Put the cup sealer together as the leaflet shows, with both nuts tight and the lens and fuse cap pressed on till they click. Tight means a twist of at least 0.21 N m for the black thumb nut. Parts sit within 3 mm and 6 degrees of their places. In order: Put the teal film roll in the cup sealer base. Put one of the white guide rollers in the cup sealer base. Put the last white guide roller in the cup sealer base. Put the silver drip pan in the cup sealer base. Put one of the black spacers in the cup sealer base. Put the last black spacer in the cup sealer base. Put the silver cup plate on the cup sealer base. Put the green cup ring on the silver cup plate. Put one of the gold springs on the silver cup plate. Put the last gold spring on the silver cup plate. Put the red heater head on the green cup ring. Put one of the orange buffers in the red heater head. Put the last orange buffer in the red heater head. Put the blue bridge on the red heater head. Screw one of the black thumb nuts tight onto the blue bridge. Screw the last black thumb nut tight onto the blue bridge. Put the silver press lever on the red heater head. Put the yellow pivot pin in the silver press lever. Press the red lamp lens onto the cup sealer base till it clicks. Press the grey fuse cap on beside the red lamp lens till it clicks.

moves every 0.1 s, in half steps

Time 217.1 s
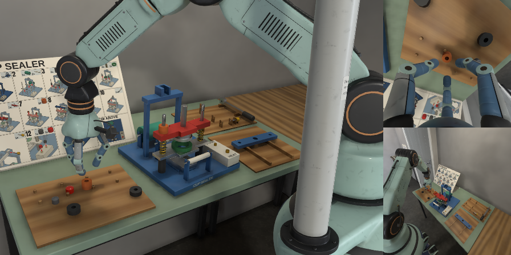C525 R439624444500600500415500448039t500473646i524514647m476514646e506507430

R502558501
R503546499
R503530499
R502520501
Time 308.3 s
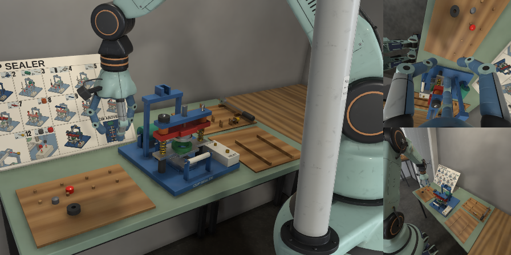C525 R459595439500600500452500588046t500469647i527515647m473516647e529481426

R461526461499464502500
R464528460499464502500
R465530463500464500500
R466534465500464500500
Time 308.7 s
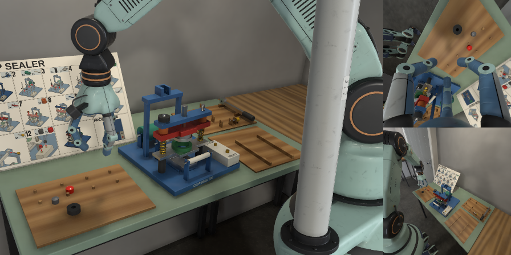C525 R451601430500600500430500571046t500469647i527515647m473516647e521487423

R468538466499464502500
R468540469499466502500
R468546471500464500500
R469550473500464500500
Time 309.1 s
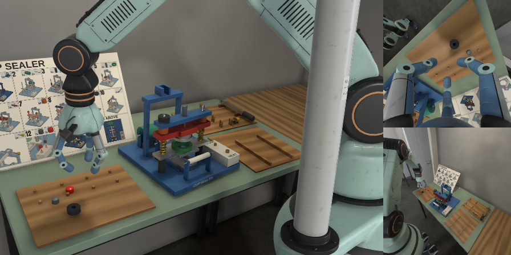C525 R444611424500600500413500550046t500469647i527515647m473516647e513494420

R474554476499464502500
R481558480499464502500
R486558484500468500500
R488556488500472500500
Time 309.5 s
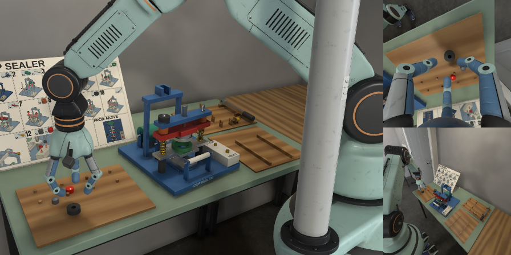C525 R440623419501600500403501526046t500469647i527515647m473516647e506503418

R490544493499480502500
R494532495499484502500
R496516498
hold
